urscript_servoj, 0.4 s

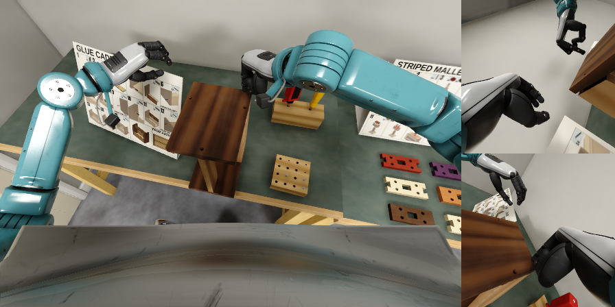R joints 61 35 -66 120 33 -70 52, 468 -41 1113, 17 17 -97, 86 46 23, 0, tips 21 45 80, 16 53 126, 6 44 74. L joints 17 29 -7 106 83 -41 -59, 534 175 1127, 63 -42 -65, -32 62 -72, 21, tips 15 -29 124, 21 -64 126, 4 -65 125. Torso joints 441. Base. Head 0 62. Camera 95 0 1478, 47 0 -88, 0 -100 0
servoj([1.0582, 0.6097, -1.1600, 2.0985, 0.5822, -1.2132, 0.8996]) # right
rq_move(255) # right
set_thumb([0.021, 0.045, 0.080]) # right
set_index([0.016, 0.053, 0.126]) # right
set_middle([0.006, 0.044, 0.074]) # right
servoj([0.2927, 0.5146, -0.1272, 1.8461, 1.4464, -0.7208, -1.0298]) # left
rq_move(200) # left
set_thumb([0.015, -0.029, 0.124]) # left
set_index([0.021, -0.064, 0.126]) # left
set_middle([0.004, -0.065, 0.125]) # left
set_torso([0.441])
set_base([0.000, 0.000, 0.0000])
set_head([0.0002, 1.0838])

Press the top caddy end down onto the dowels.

servoj([1.0933, 0.4677, -1.1752, 2.0077, 0.5534, -1.2656, 0.9151]) # right
set_index([0.017, 0.049, 0.125]) # right
servoj([0.2916, 0.5139, -0.1279, 1.8460, 1.4458, -0.7199, -1.0307]) # left
rq_move(199) # left
set_thumb([0.015, -0.028, 0.125]) # left
set_base([0.000, 0.000, -0.0001])
